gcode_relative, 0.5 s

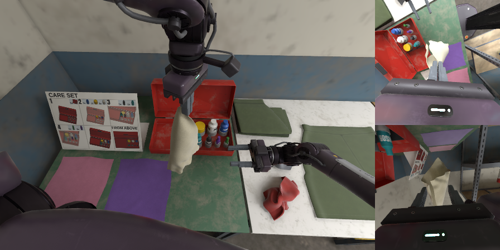R 452 -52 206, -26 96 -8, -97 -26 0, 54. L 407 110 451, 0 0 -100, -97 22 0, 2. Base. Head 17 52. Camera 128 22 758, 59 18 -79, 30 -96 0

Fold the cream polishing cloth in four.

T1 G91 G1 X-6.8 Y25.3 Z2.7 A0.0 B0.2 C0.0 S47.4
T2 G91 G1 X-0.4 Y-0.3 Z-0.3 A0.1 B0.0 C-18.8 S0.1
